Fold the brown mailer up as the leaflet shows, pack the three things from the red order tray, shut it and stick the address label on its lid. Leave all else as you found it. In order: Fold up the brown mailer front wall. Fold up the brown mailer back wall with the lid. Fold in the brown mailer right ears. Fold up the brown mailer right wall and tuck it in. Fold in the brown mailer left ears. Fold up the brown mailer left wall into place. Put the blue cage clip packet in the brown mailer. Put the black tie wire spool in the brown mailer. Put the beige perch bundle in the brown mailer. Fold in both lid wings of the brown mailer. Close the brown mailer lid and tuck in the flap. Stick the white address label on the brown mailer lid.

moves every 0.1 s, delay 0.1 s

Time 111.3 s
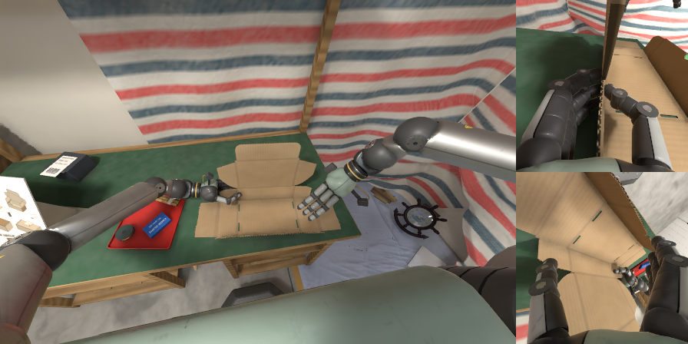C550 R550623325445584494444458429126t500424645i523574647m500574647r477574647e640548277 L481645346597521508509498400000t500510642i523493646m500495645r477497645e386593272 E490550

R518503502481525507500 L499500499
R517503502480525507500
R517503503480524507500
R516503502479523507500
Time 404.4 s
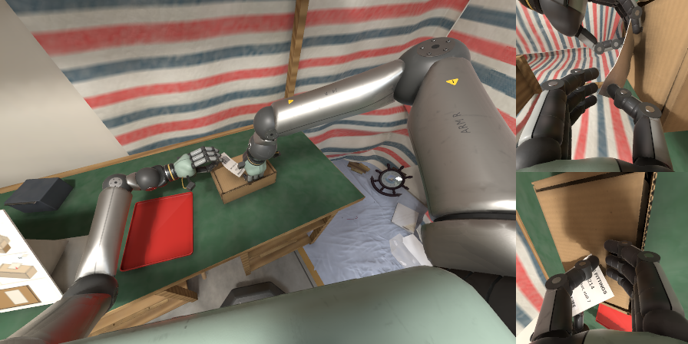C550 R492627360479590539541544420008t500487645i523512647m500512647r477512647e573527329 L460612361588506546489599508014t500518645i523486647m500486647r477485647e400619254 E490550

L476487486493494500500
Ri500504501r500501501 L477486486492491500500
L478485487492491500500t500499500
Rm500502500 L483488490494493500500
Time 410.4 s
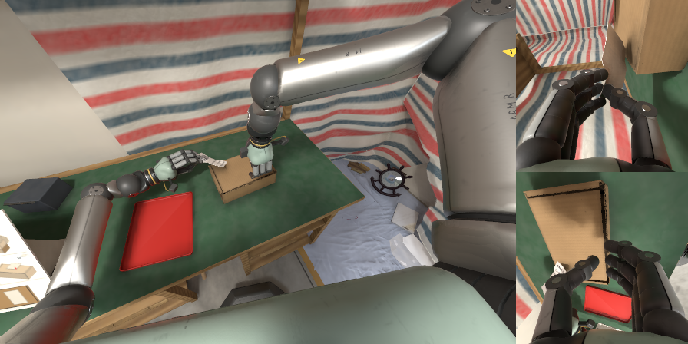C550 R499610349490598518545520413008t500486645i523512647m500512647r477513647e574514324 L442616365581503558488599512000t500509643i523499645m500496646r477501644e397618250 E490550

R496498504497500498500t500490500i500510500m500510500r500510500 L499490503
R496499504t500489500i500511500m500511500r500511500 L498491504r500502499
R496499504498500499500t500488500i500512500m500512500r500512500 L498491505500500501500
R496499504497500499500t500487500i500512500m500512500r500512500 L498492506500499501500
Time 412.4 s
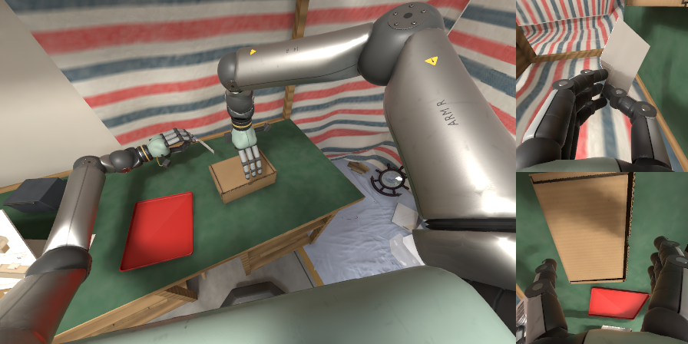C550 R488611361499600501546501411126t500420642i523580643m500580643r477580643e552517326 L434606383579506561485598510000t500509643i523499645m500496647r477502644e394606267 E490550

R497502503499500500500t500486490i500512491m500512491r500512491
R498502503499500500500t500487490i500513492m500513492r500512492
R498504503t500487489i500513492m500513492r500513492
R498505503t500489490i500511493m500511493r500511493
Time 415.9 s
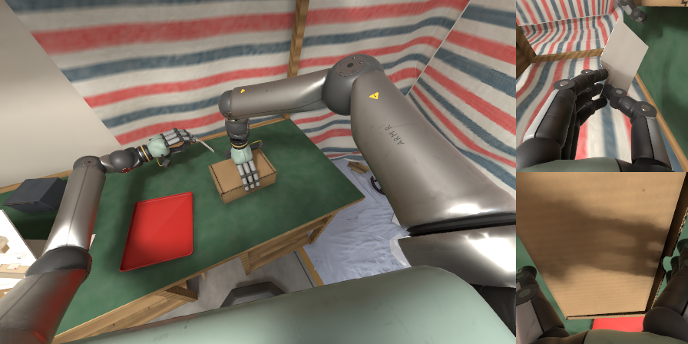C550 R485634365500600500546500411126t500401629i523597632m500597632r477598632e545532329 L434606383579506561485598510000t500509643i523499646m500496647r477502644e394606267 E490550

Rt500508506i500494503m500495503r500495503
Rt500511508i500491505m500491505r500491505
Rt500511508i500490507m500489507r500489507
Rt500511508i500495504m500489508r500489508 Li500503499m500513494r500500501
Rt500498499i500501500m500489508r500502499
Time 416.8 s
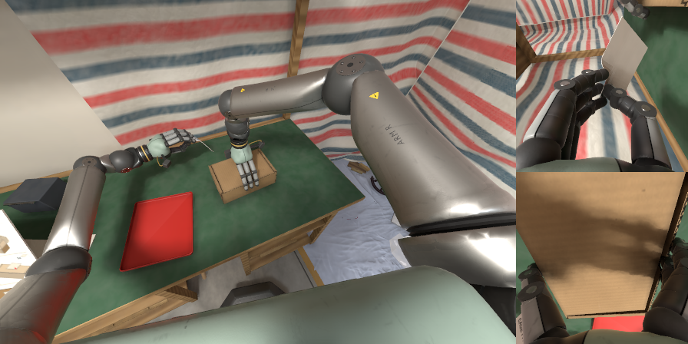C550 R485634365500600500546500411126t500409636i523589637m500587639r477589637e545532329 L434606383579506561485598510000t500509643i523500645m500496647r477502644e394606267 E490550

Rt500511506i500494504m500495503r500494504
Ri500494503
R502501498m500496502
Ri500496502
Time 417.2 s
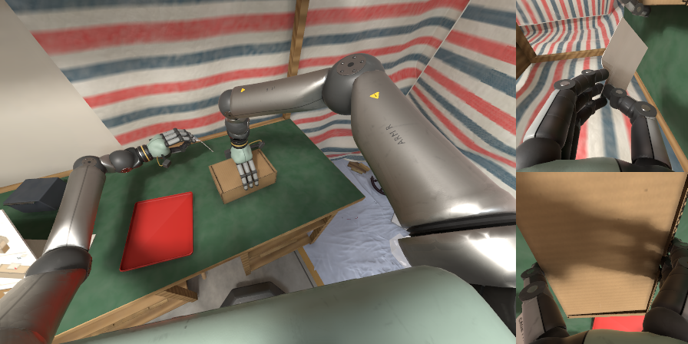C550 R485634365500600500546500411126t500412637i523587638m500585640r477587638e545532329 L434606383579506561485598510000t500509643i523500645m500496647r477502644e394606267 E490550

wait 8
R502500498
R502499498
R502498499
R501497499
R501498499500499500500
R501498499500498500500
R502498498500497500500
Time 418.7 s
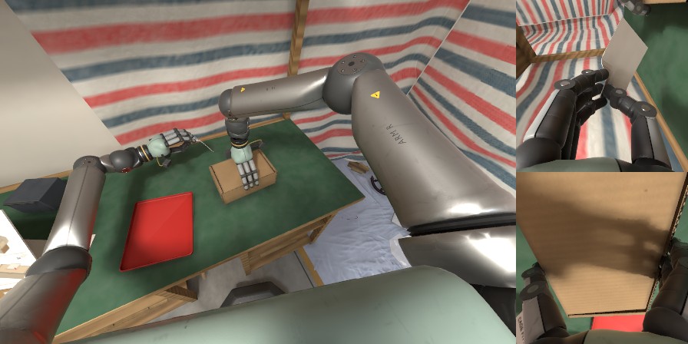C550 R485633365500600500547500412126t500413638i523587638m500585640r477587638e545532329 L434606383579506561485598510000t500509643i523500645m500496647r477502644e394606267 E490550

R502498498500495500500e497496499
R502498498500493500500t500507504i500496502m500496502r500496502
R502499497500491500500
R503499497500490500500 Li500502499r500501499
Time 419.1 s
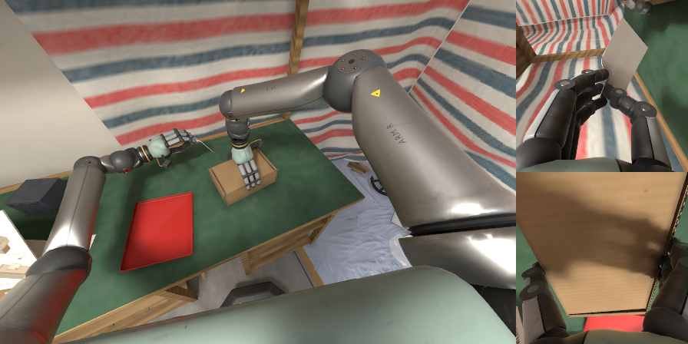C550 R486634364500600500554500416126t500413638i523587638m500585640r477587638e545531329 L434607383579506561485598510000t500509643i523500645m500496647r477502644e394606267 E490550

R503498498500489500500
R503499498500487500500
R503498497500486500500
R503498497500486500500
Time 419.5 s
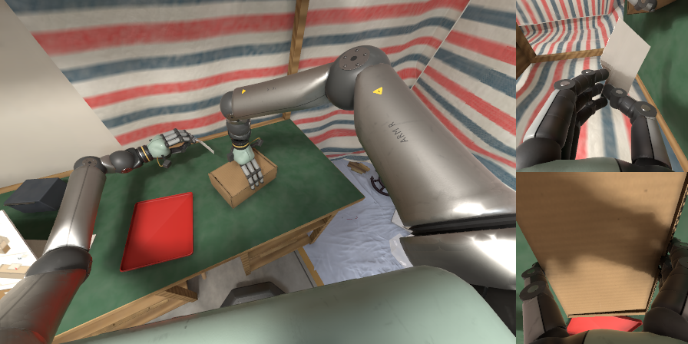C550 R487634364500600500570500429126t500413638i523587638m500585640r477587638e545529328 L434607383579506561485598510000t500509643i523500645m500496647r477503644e394606267 E490550

R504499497500485500500
R504499497500484500500
R504498497500484500500
R504498496500485500500t500506503m500495502
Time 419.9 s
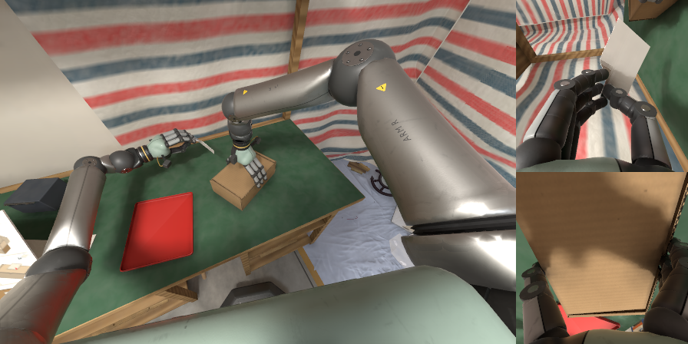C550 R488634363500600500585500447126t500413638i523587638m500585640r477587638e546527328 L434607383579506561485598510000t500509643i523500645m500496647r477503644e394606267 E490550

R504499496500485500500
R504499497500485500500
R503498497500486501500
R503499497500487501500 Lm500514493r500499501
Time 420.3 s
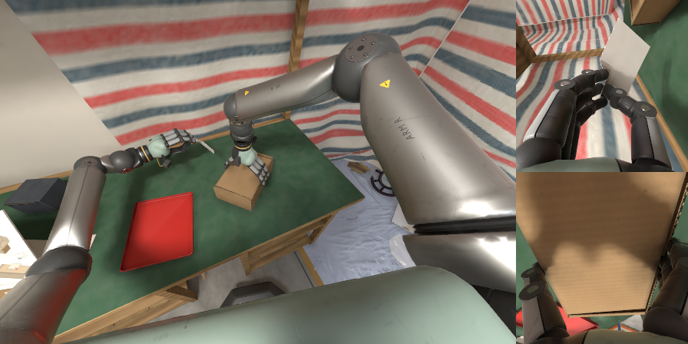C550 R489634362500600500595500467126t500413637i523586638m500584640r477587639e547525328 L434607383579506561485598510000t500509643i523500645m500496647r477503644e394606267 E490550

R504499498500488500500e502504501
R503499498500489500500
R503499498500491500500
R502498498501492500500
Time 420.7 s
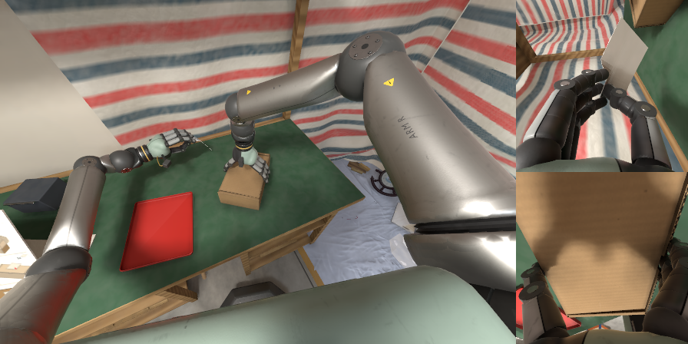C550 R490633361500600500599500483126t500413637i523586638m500584640r477586639e547524328 L434606383579506561485598510000t500509643i523500645m500496647r477503644e394606267 E490550

R502498498501494500500
R502499498500496501500
R501499499500497501500
R501499499i500496502m500495503r500498501
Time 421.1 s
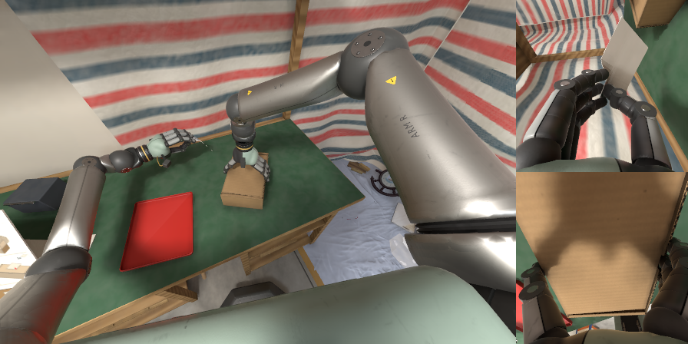C550 R490633361500600500599500490126t500413637i523586638m500584640r477586639e548524327 L434606383579506561485598510000t500509643i523500645m500496647r477503644e394606267 E490550

R501500499 Lr500501500
R501500499
hold
hold
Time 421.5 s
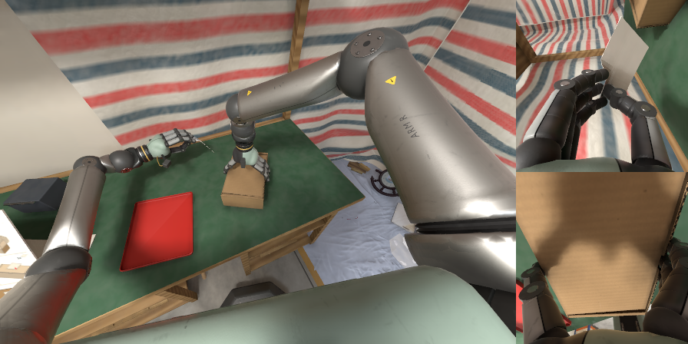C550 R490634361500600500600500490126t500412637i523588638m500585640r477588638e548524328 L434606383579506561485598510000t500509643i523500645m500496647r477503645e394606267 E490550

R501500499t500503502i500498502m500497502r500499501
Rt500501500i500501500m500501500r500501500
Rt500499500
Rt500499499i500500499m500501499r500500499
Rt500499499i500500499r500500499
Rt500499499i500501499m500501499r500501499
Rt500495496i500506497m500505496r500506497
Rt500490491i500510494m500512492r500510494
Rt500490492i500510494m500513492r500510494
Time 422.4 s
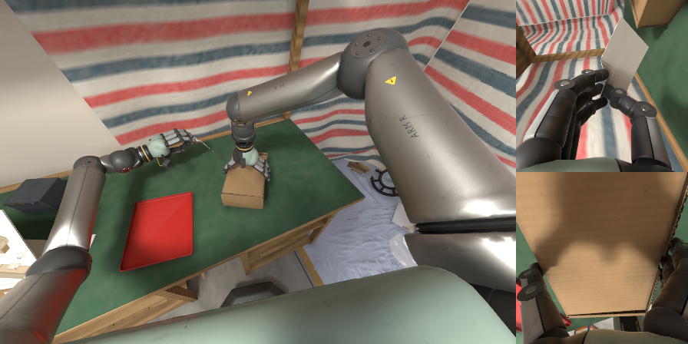C550 R490634361500600500600500490126t500409634i523591636m500589637r477592636e548524328 L434606383579506561485598510000t500509643i523500645m500496647r477503645e394606267 E490550

hold
hold
Rt500498498r500501499
hold
hold
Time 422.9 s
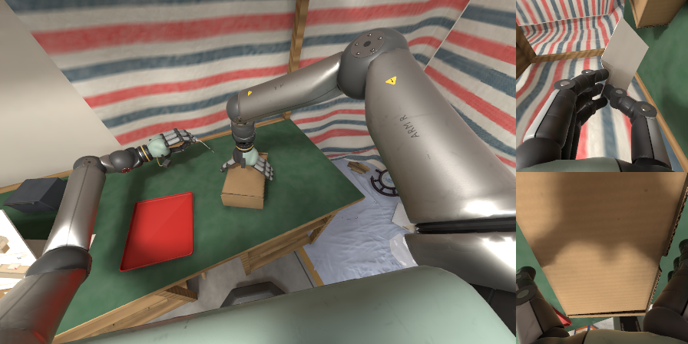C550 R490634361500600500600500490126t500400627i523599631m500600630r477600630e548524328 L434606383579506561485598510000t500509643i523500645m500496647r477503645e394606267 E490550

hold
R501498499
R501496499
R501493499
R502490499
R502486499
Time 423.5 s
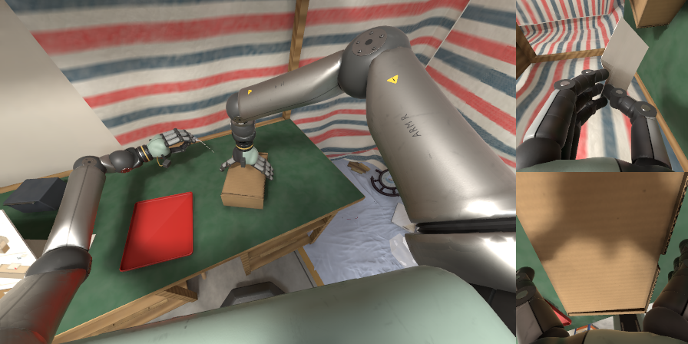C550 R490632361500600500600500490126t500400627i523599631m500600630r477600630e548522327 L434606383579506561485598510000t500509643i523500645m500496647r477503645e394606267 E490550

R501483499
R501482499
R501485499
hold
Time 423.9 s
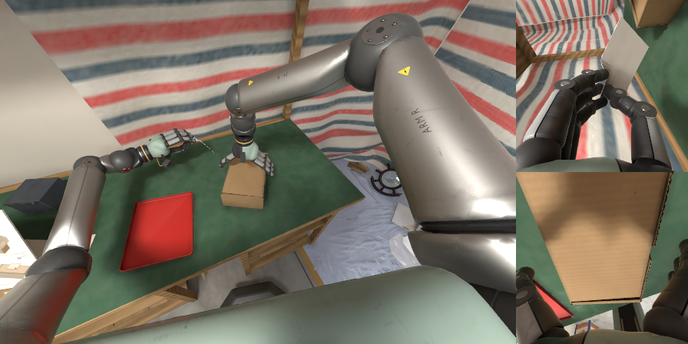C550 R490625361500600500600500490126t500400627i523599631m500600630r477600630e550518326 L434606383579506561485598510000t500509643i523500645m500496647r477503645e394606267 E490550

hold
hold
hold
R505495499500500501500t500501501i500499501r500498501
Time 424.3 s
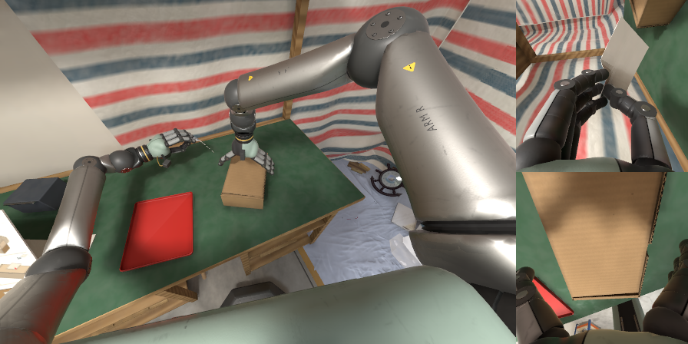C550 R490624361500600500600500490126t500400627i523599631m500600630r477600630e550518326 L434606383579506561485598510000t500509643i523500645m500496647r477503645e394606267 E490550

R508491499t500504504i500495503m500495502r500494503
R510489500500500502500t500508507i500491505m500492504r500491505
R511490500500500502500t500511509i500489507m500489507r500490507
R512491501500500502500t500512509i500489507m500489507r500489507 Lt500492497r500501499
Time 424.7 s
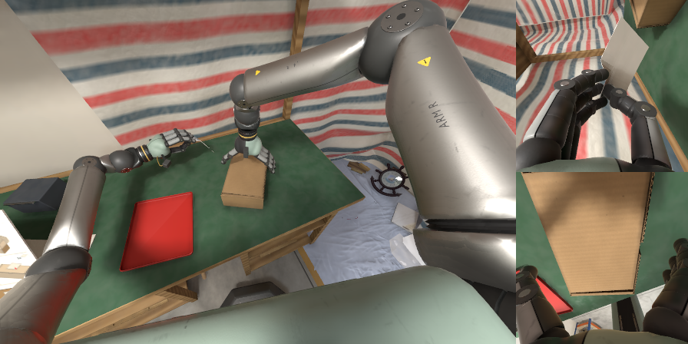C550 R494620361497600500599503490126t500406632i523591636m500593634r477591635e555516325 L434606383579506561485598510000t500509643i523500645m500496647r477503645e394606267 E490550

R512494501500500502500t500511508i500489507m500489508r500488508
R512496500500500503500t500511507i500489507m500489507r500488507
R512497500501500503500t500510507i500489507m500489507r500489507
R513497499501500503500t500510506i500489505m500488505r500490504
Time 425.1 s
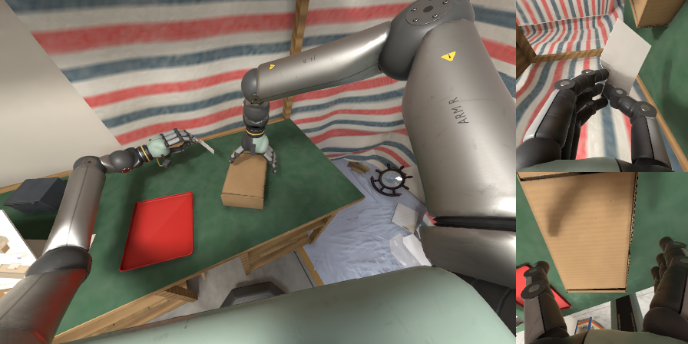C550 R498619362494600501599507490126t500417641i523579644m500580643r477578644e562514325 L434606383579506561485598510000t500509644i523500645m500496647r477504644e394606267 E490550

R513498499500500504500t500510504i500489502m500488503r500490502
R513498500500500504500t500510503i500489501m500490502r500489501
R513499500500500503500i500490500m500491500r500490500 L503498498
R514499500500500503500t500505500i500490500m500491500r500490500 L511496495
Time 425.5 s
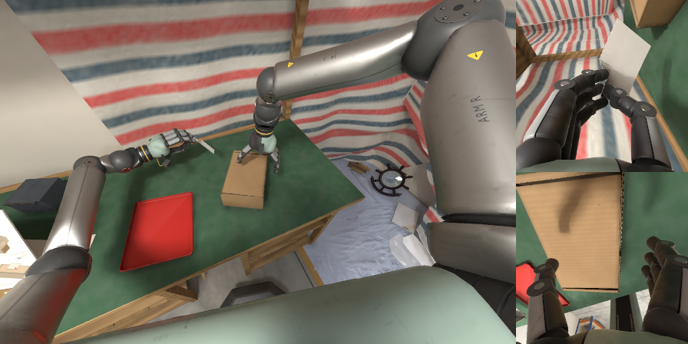C550 R503618362488599501599512491120t500428645i523565647m500566647r477564647e571515324 L434606383579506561485598510000t500509644i523500645m500496647r477504644e394606267 E490550

R514499499500500504500t500505500i500489500m500490500r500490500 L520495491
R514499499501500504500t500508500i500489500m500489500r500489500 L525494489501500499500
R513499499501500504500t500510500i500489500m500489500r500489500 L526495489
R512499499500500503500t500511500i500489500m500488500r500488500 L525496489
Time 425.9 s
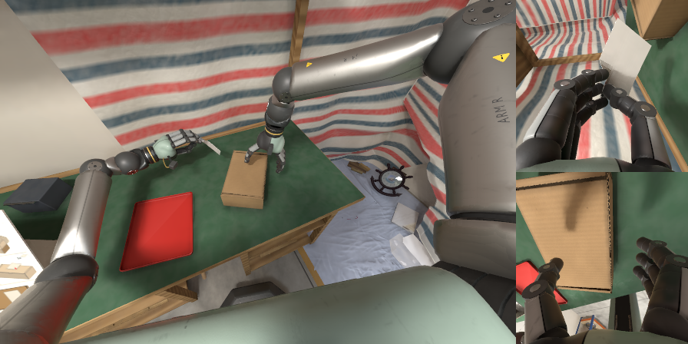C550 R509618362483598502598517491099t500436646i523551647m500553647r477551647e580515323 L443604379579505561486598511000t500509644i523500645m500496647r477504644e397611263 E490550

R512499500500500503500t500510499i500495500m500490500r500495500 L524496490500501500500
R512499500500500504500t500510499i500495500m500495500r500495500 L522497489
R512499499501500504500t500510499m500497500 L521497489e512509496
R512500499501500504500t500510500m500498500e520511497 L521498489501501499500
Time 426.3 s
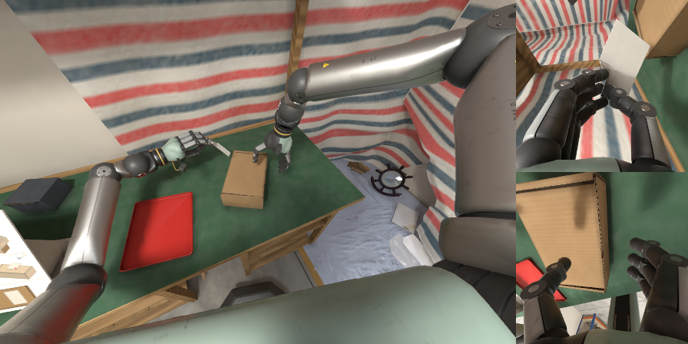C550 R514618362478597502597522491079t500448645i523544647m500545647r477544647e587517321 L453604375580505560486598511000t500509644i523500645m500496647r477504644e401616260 E490550

R512501499501500504500t500506501i500495500m500494500r500495500 L520499490
R513502499500500504500t500499500i500499500m500499500r500499500 L519499491
R511501500500500504500t500501500 L518499491
R511502500500500504500t500503500i500499500m500499500r500499500 L517500491
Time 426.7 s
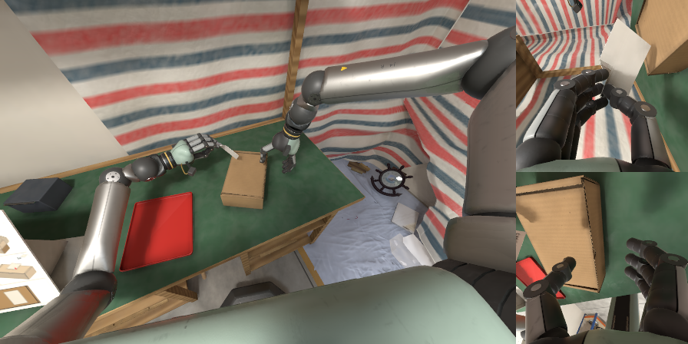C550 R518619362472596503595528491073t500452645i523542647m500542647r477542647e596521319 L461603372580504559487598512000t500509644i523500645m500496647r477504644e405620257 E490550

R511502499501500504500t500515499i500493500m500493500r500494500 L517500492500501500500
R511502499501500504500t500501500i500501500m500501500r500501500 L516500492
R511501499500500503500t500502500i500501500m500501500r500501500 L516501492
R506501498500500502500t500496500i500504500m500504500r500504500 L516501492
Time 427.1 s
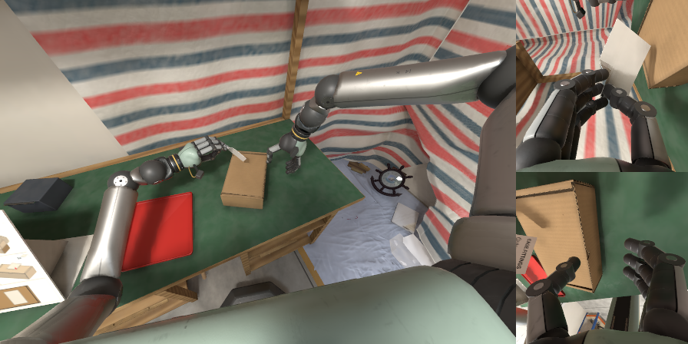C550 R523620363467594503594534491065t500457645i523541647m500541647r477541647e602523316 L468604369581504559487598512000t500509644i523500645m500496647r477504644e408622255 E490550

L516501492
R500499499 L515501492
L514502492
L513502493
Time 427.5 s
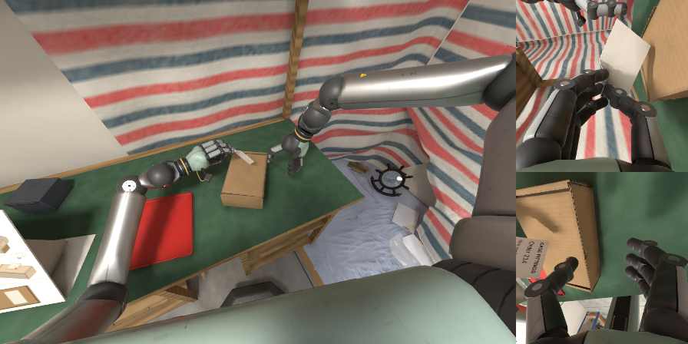C550 R523620362466594503593534491069t500456645i523542647m500542647r477543647e603523316 L475605366581504559487598512000t500509644i523500645m500496647r477504644e412625253 E490550

L513503493500501500500
L512503493
L510503494
hold
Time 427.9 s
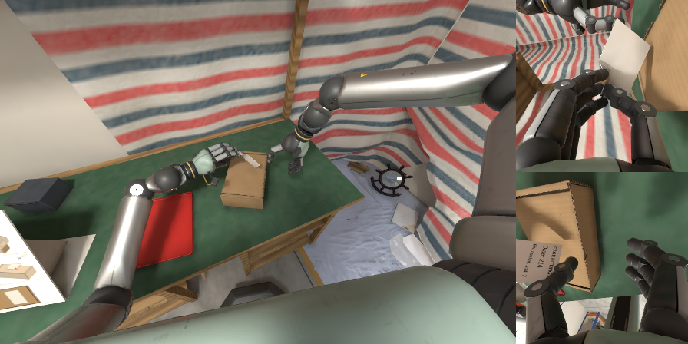C550 R523620362466594503593534491069t500456645i523542647m500542647r477543647e603523316 L480606363581504558487598512000t500509644i523500645m500496647r477504644e414626251 E490550

hold
L500499499
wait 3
R499499499
L499499499
hold
hold
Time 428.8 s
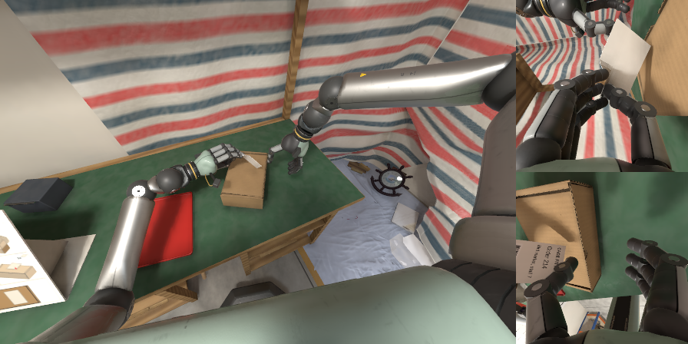C550 R523620363466594503593534491069t500456645i523542647m500542647r477543647e603523316 L480607363581504558487598512000t500509644i523500645m500496647r477504644e414626251 E490550

hold
L499501500
L499504501
L499505500
L499505500
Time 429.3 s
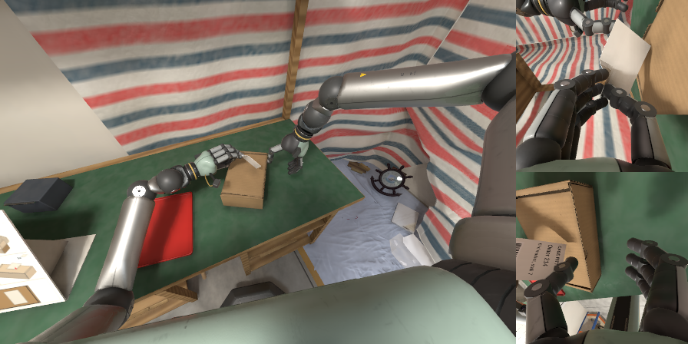C550 R523620363466594503593534491069t500456645i523542647m500542647r477543647e603523316 L480608364581504558487598512000t500509644i523500645m500496647r477504644e414627251 E490550

L498505499
L497506499
L497506499
L498506499
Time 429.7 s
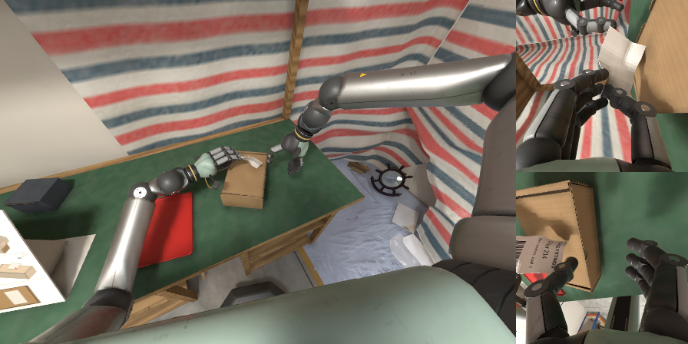C550 R523620363466594503593534491069t500456645i523542647m500542647r477543647e603523316 L479611364581504558487598512000t500509644i523500645m500496647r477504644e414627250 E490550

hold
L499501499
hold
hold
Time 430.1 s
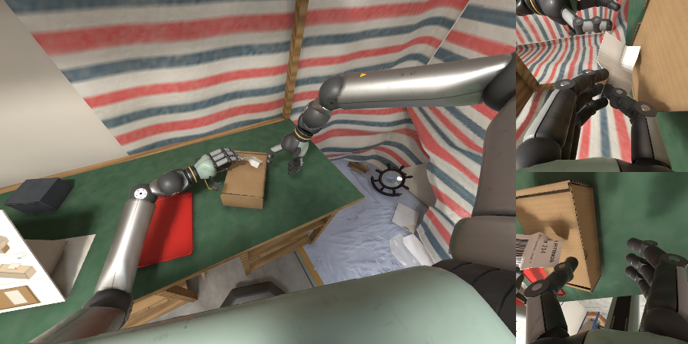C550 R523620363466594503593534491069t500456645i523542647m500542647r477543647e603523316 L479612364581504558487598512000t500509644i523500645m500496647r477504644e414627250 E490550

L500501499t500494498i500501500m500511495
L500503499t500498499i500501500m500504498
L500504499t500501500i500499500m500499500
L500503499r500499500
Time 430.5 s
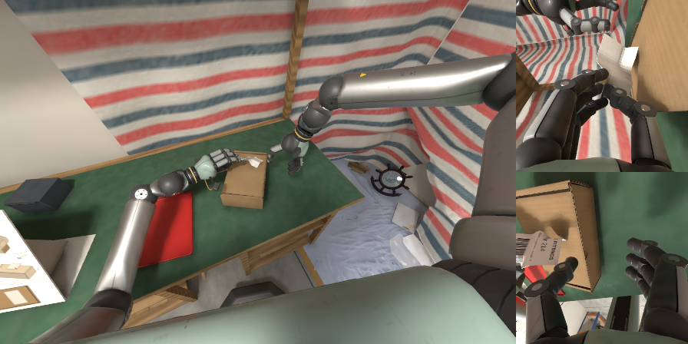C550 R523620363466594503593534491069t500456645i523542647m500542647r477543647e603523316 L479613364581504558487598512000t500510644i523499646m500495647r477504644e414627250 E490550

Lt500501500i500499500m500499500r500498500
L500500499t500502500i500498500m500499500
Lt500504500i500497500m500497500r500496500
Lt500509500i500491500m500492499r500490501
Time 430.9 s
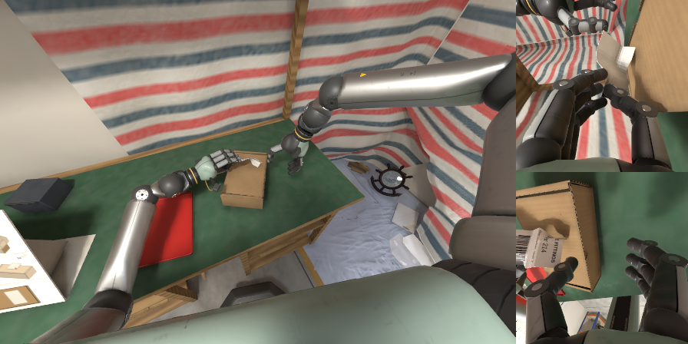C550 R523620363466594503593534491069t500456645i523542647m500542647r477543647e603523316 L479614364581504558487598512000t500512644i523497646m500494647r477502644e414627249 E490550

Lt500512501i500488501m500490500r500484503
Lt500512501i500489501m500492500r500486503
Lt500509501r500490502
Lt500506500
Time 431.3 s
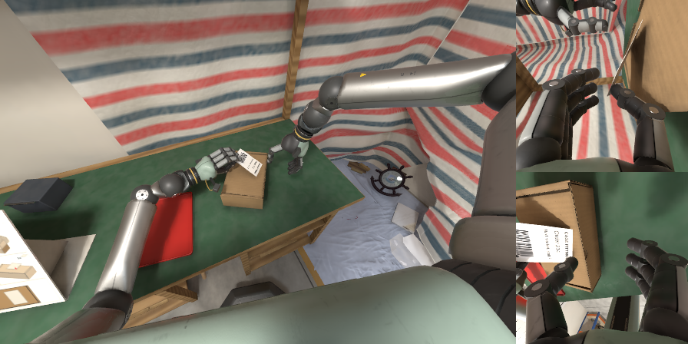C550 R523620363466594503593534491069t500456645i523542647m500542647r477543647e603523316 L479614364581504558487598512021t500524645i523486646m500485647r477487646e414627249 E490550

hold
Li500499500
Lt500499500
hold
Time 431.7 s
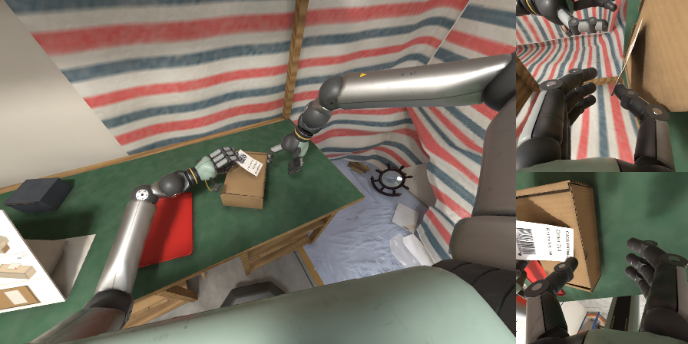C550 R523620363466594503593534491069t500456645i523542647m500542647r477543647e603523316 L479614364581504558487598512025t500527645i523484647m500484647r477485647e414627249 E490550

Lt500497500
Lt500497500
Lt500497500
Lt500497500
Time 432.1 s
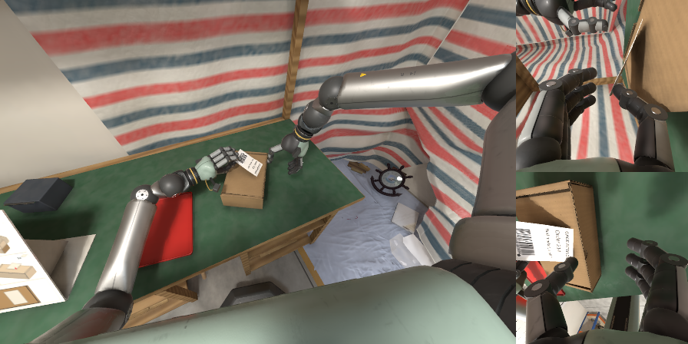C550 R523620363466594503593534491069t500456645i523542647m500542647r477543647e603523316 L479614364581504558487598512022t500523645i523484647m500484647r477484647e414627249 E490550

hold
Lt500498501
hold
hold
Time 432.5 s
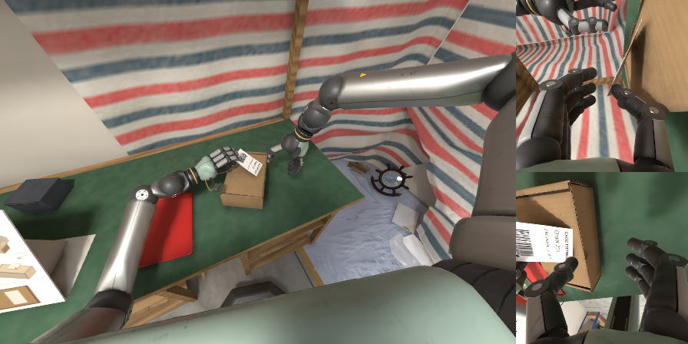C550 R523620363466594503593534491069t500456645i523542647m500542647r477543647e603523316 L479614364581504558487598512020t500521645i523484647m500484647r477484647e414627249 E490550

R497500499 L500499498501499500500t500499500
R494501500 L500500497501498500500
R493502501 L500500497500497499500
R494502500 L499500496500496499500
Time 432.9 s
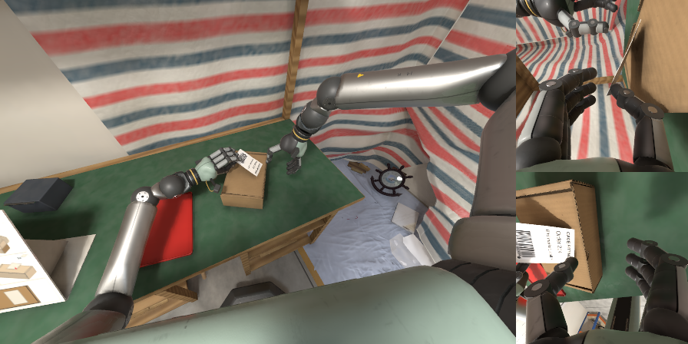C550 R521621363466594503593534491069t500456645i523542647m500542647r477543647e602524317 L479614364580503560487598512019t500521645i523484647m500484647r477484647e415628247 E490550

R494502500 L501500494500495500500
R494501500 L502500494500494500500t500500499
R494502500 L502500494500494500500
R494502500 L501500495500494500500
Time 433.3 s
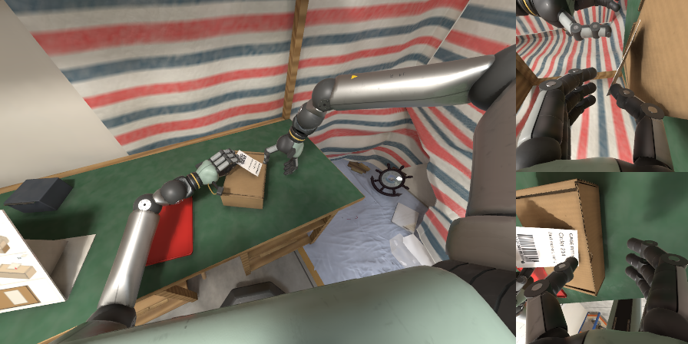C550 R519622363466594503594534491069t500456645i523542647m500542647r477543647e599524319 L479615362575503567486598511019t500520645i523484647m500484647r477484647e418631241 E490550

R494503500 L500501495500494500500t500501500
R494503500 L500501495500494500500
R494503500 L501500496500495500500
R494503500 L501500496500495500500t500501500
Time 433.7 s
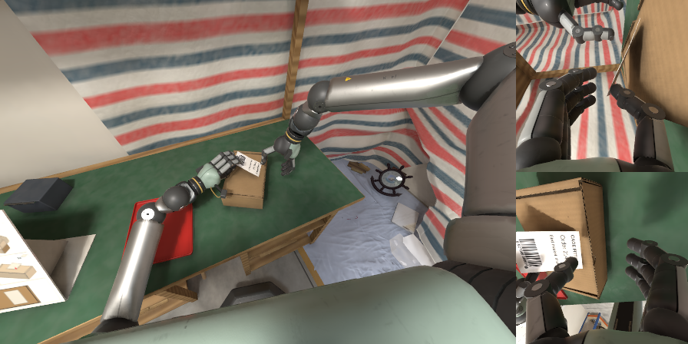C550 R516623364466594503594534491069t500456645i523542647m500542647r477543647e597525320 L479615360569504573485598509019t500521645i523484647m500484647r477484647e422633236 E490550

R495503500 L501500496501496500500
R495503499
R497502499 L501499498500499500500
hold
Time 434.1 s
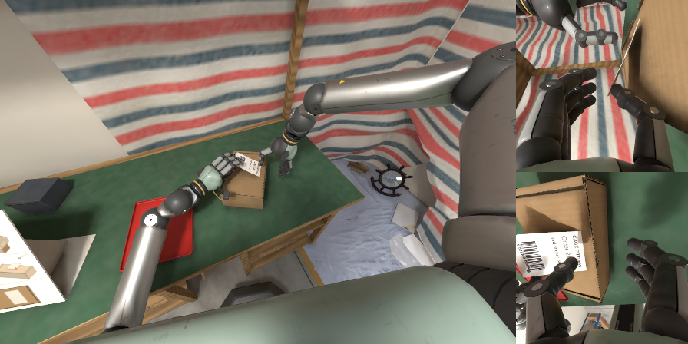C550 R514625364466594503594534491069t500456645i523542647m500542647r477543647e596526321 L480615359566504575484598509020t500522645i523484647m500484647r477484647e424633233 E490550

hold
hold
R498502499
R496505499
R495506500 Lt500500501
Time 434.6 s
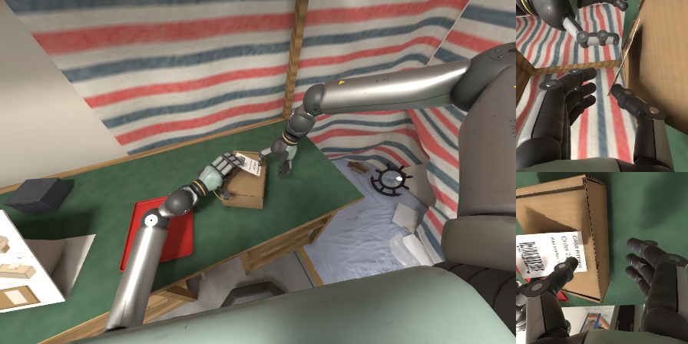C550 R514626364466594503593534491069t500456645i523542647m500542647r477543647e595527322 L480615359566504575484598509020t500522645i523484647m500484647r477484647e424633233 E490550

R494506500
R494506499 L500500499
R495506498
R497506499 L500501499
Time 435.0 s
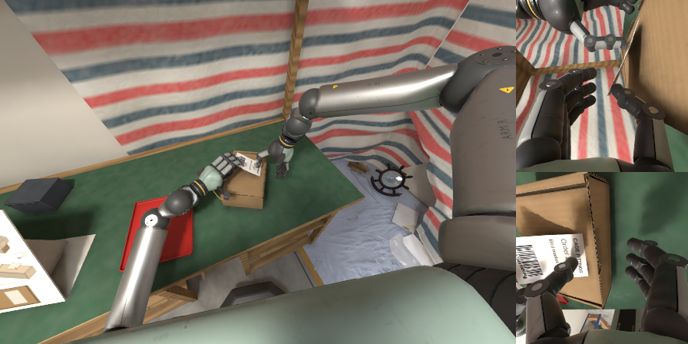C550 R512629364466594503594534491069t500456645i523542647m500542647r477543647e593529323 L480616359566504575484598509020t500522646i523484647m500484647r477484647e424633233 E490550

R498505500 L500501499
R498504500 L500501499t500499499
R498504499
R499504499
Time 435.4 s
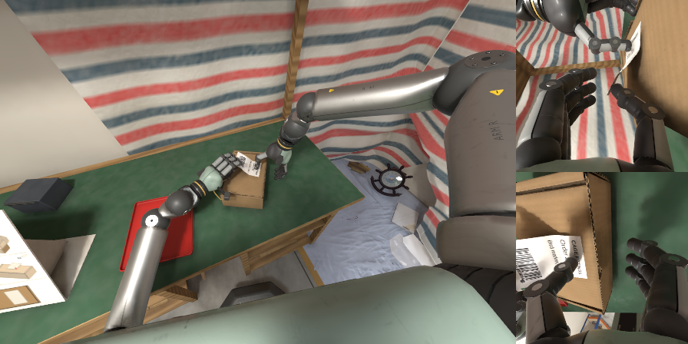C550 R511631364466594503593534491069t500456645i523542647m500542647r477543647e592530324 L480616359566504575484598509020t500522645i523484647m500484647r477484647e424634233 E490550

R499503499
hold
Rt500501500
hold
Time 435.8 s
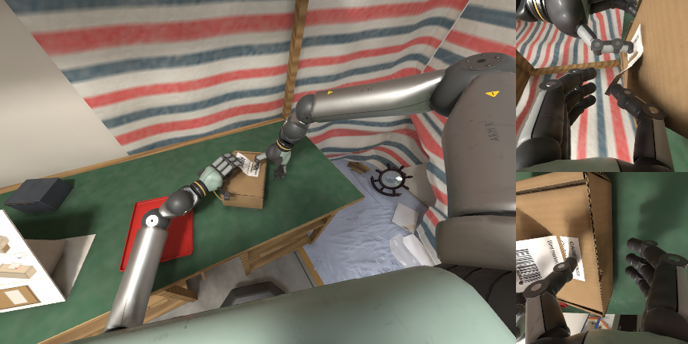C550 R510632365465594503593535491070t500455645i523542647m500542647r477543647e592530324 L480616360566504575484598509020t500522645i523484647m500484647r477484647e424634233 E490550

hold
R500502498
Rt500501500
L499500499
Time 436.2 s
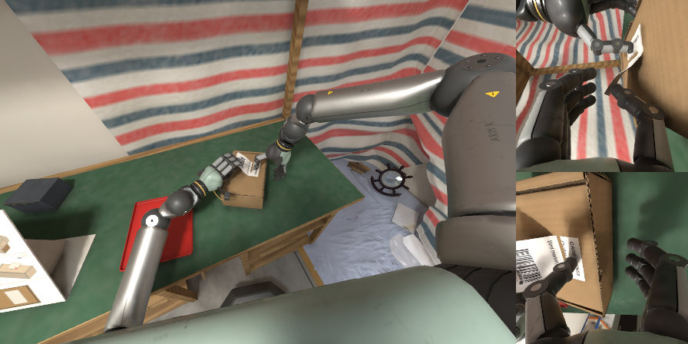C550 R510632365465594504593535491070t500455645i523542647m500542647r477543647e592531324 L480616360566504575484598509020t500522645i523484647m500484647r477484647e424634233 E490550

Rt500502500 L497500499
L496500498e502500499
L495500498
L494500497
